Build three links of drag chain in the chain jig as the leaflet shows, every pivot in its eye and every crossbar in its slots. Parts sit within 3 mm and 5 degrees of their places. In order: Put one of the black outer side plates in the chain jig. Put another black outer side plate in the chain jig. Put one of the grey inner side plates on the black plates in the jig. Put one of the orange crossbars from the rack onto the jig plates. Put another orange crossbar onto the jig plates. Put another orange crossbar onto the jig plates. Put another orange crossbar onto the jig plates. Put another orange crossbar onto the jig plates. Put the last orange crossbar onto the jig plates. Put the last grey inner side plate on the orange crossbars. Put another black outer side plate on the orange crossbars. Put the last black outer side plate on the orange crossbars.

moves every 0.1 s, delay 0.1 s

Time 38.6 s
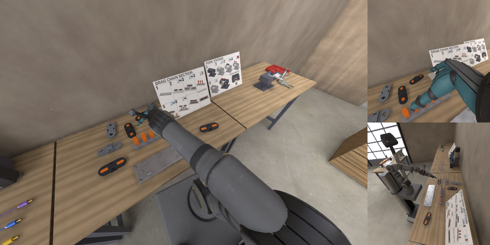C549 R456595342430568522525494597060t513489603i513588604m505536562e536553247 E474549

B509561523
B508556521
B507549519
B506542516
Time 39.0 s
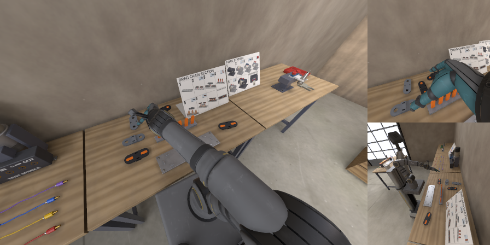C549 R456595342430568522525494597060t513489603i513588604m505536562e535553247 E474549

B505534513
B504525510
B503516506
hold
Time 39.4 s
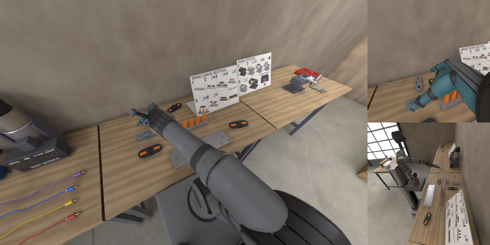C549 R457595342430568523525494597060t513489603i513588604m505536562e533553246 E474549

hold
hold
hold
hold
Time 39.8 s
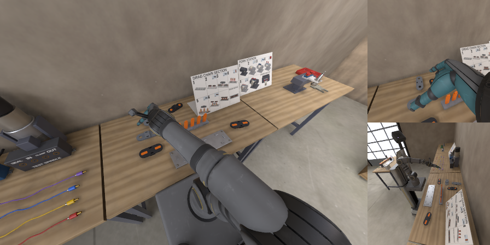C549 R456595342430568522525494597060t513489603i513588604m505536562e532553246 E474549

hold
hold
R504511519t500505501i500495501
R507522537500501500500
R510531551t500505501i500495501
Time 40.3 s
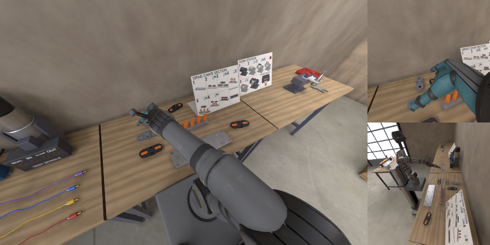C549 R456596343430568522525494597058t513490603i513586605m505536562e532552247 E474549

R510533554500502501500t500504501
R511533554500502501500t500513502i500493501m500500498
R511534554500502500500t500503500i500502498m500501500
R511533554t500508501i500498500m500500499
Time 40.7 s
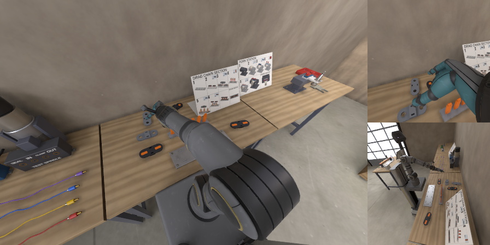C549 R460607361431568523527494596046t513498605i513576607m505537562e521547261 E474549

R511530553500502501500t500517500i500487500m500500498
R511527549501507503500t500497499i500504498m500500501
R510527543501512503500t500502500i500499500m500500501
R508528535500516502500t500488499i500512498m500500502
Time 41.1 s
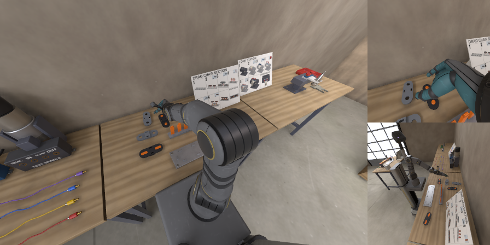C549 R463618379431567525529495596030t513510606i513569607m505537561e520547283 E474549

R506527528500519501500
R505525522500522502500
R504524517500523502500t500497499
R503524514500523502500
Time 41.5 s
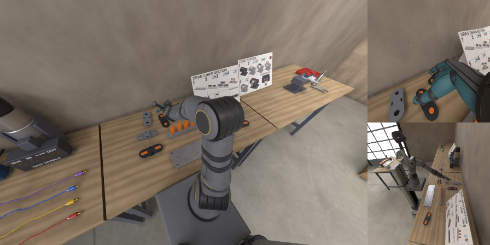C549 R465627390435566539548496587046t513499605i513580606m505537562e519551297 E474549

R502526511500523502500
R501530508500523502500
R500535506500522503500
R499539503500522503500
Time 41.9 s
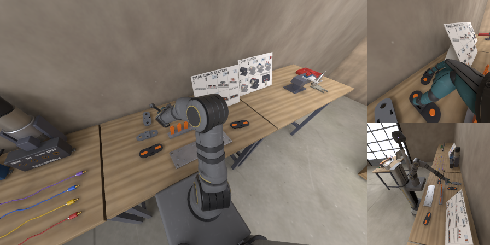C549 R466636395447564555571497571048t513498604i513581605m505537562e514557307 E474549

R499542501501522503500
R498541501501519502500
R497536503501514501500
R498526504
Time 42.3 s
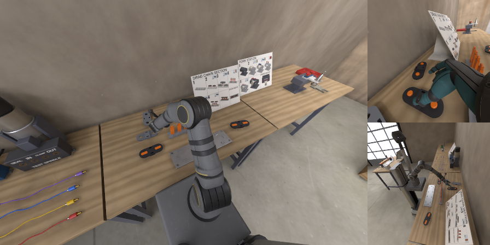C549 R466650396461562568586500550048t513498604i513581605m505537562e506567317 E474549

hold
R500504501500501500500
hold
hold
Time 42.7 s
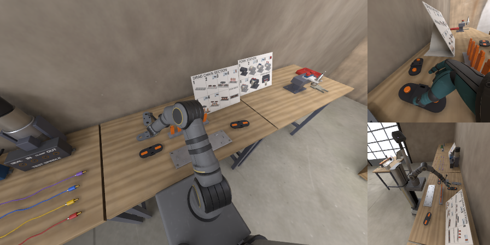C549 R466657397465562571590500544048t513498604i513581605m505537562e503573321 E474549

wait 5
R501499501
hold
hold
hold
R498508504t500503500i500497500
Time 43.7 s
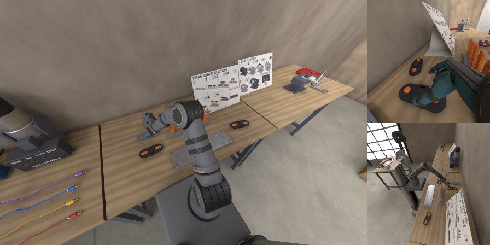C549 R466657397465562571590500544048t513498604i513581605m505537562e503573321 E474549

R495516509t500505501i500496501
R493522512t500502500i500498500
R493523512500500501500t500503500i500497500
R495522508t500508500i500492500m500500498
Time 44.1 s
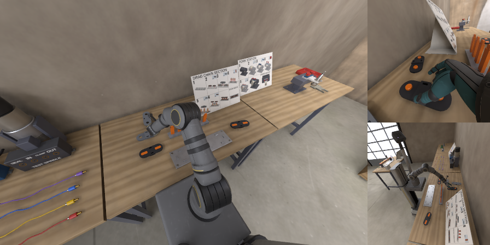C549 R464661400465562571590500544043t513501605i513578606m505537562e501577323 E474549

R498521504t500501500i499500500m500499500
R500514501t500498500i500503500m500500501
Rt500495500m500500501
R500502500t500497500
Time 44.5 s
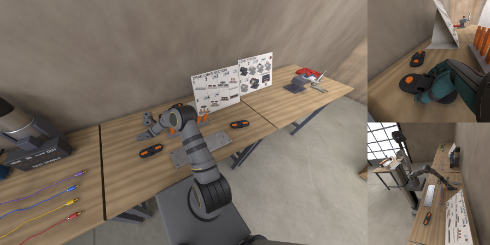C549 R463668402465561571590500544041t513503605i513577606m505536562e499583326 E474549

Rt500501500i500499500
Rt500508500i500493500
Rt500510500i500490500
Rt500510500i500490500
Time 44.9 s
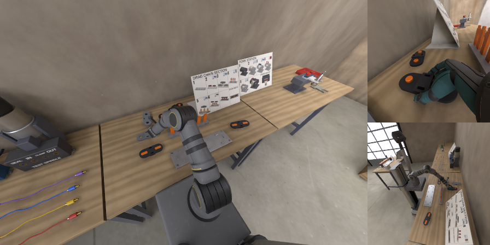C549 R463669402465561571590501544037t513505605i513574606m505537563e499583326 E474549

Rt500499500i500500499
Rt500505500i500494500m500500498
Rt501511499i501489499m500500497
Rt500513499i501488500
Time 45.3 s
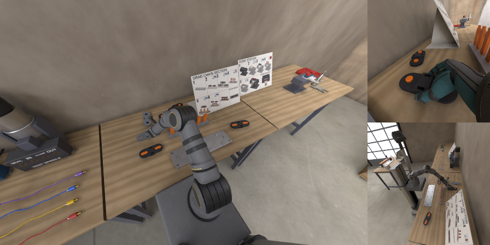C549 R463669402465561571590501544036t513506605i513572605m505537562e499583326 E474549

R501499500t500516498i501485499m500500497
R501493500i501484498m500500497
R501486500
R500478500t501515498m500500497
R500473500i501485499
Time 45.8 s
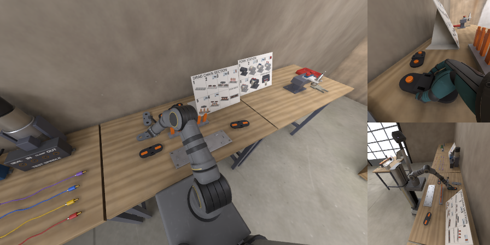C549 R463667402465562571590501544033t512508605i513571605m505537557e499582326 E474549

R501479500
Rt502516499m500500498
hold
hold
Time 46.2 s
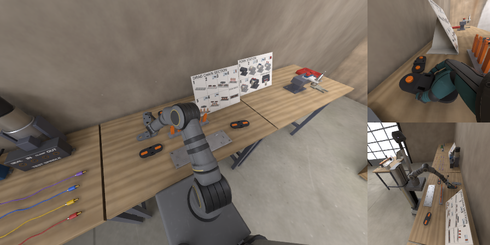C549 R463660402465561571590501544033t512508604i513571605m505537555e501577324 E474549

R499479510500492500500m500501498
R498459518500484500500
R498445523500479500500
R500446520500477500500
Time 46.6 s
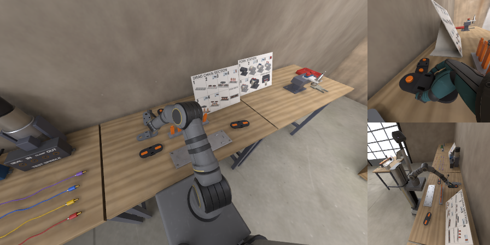C549 R462654404459562568586501551034t513508605i513571605m505538553e504573322 E474549

R503452514501477500500
R507461506501477500500
R511470496500477501500
R514477489500477501500
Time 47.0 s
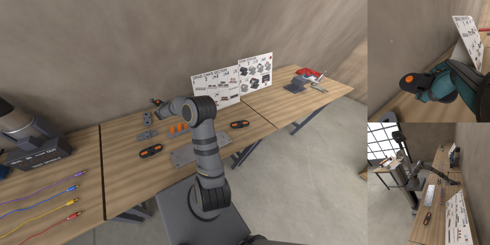C549 R462637409443561554569500572034t513508605i513571605m505538553e512564315 E474549

R518484482499477500500
R521491478499477500500
R523496473499477500500
R524499470499477500500
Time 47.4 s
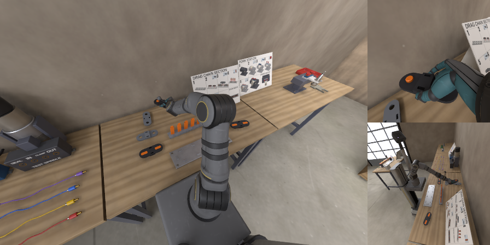C549 R467631404430561536546501589034t513508605i513571605m505538553e523558309 E474549

R524499468500476500500
R525499467500476501500
R526500465500476502500
R528502463500477502500
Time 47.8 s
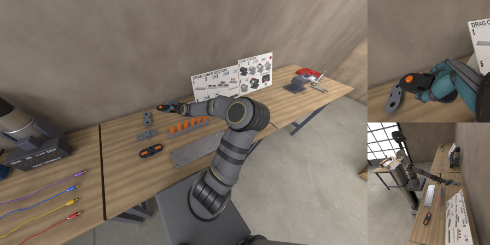C549 R475632392423563515520502598034t513508605i513571605m505538553e546561306 E474549

R530507459501478502500
R531513455501479502500
R531520452501481501500
R529524451500483501500
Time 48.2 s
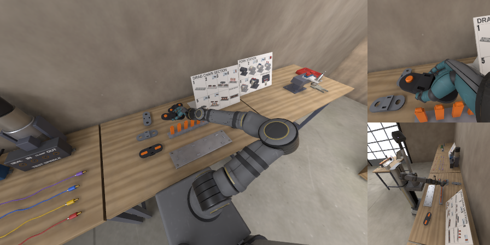C549 R485635377422562494494502600034t513508605i513571605m505538553e571577298 E474549

R528527451500485501500
R527529452500486501500
R527530452500487501500
R526530452500487501500
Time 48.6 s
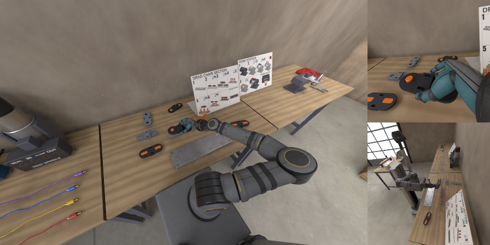C549 R496644359424562480475501597034t513508605i513571605m505538553e584594283 E474549

R526530452499487501500
R525531454499488501500
R519531465499491500500
R511528479499494500500
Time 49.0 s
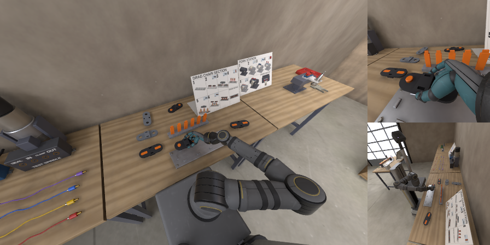C549 R505655342427561469461501592034t513508605i513571605m505538553e587606267 E474549

R504519492
hold
hold
hold
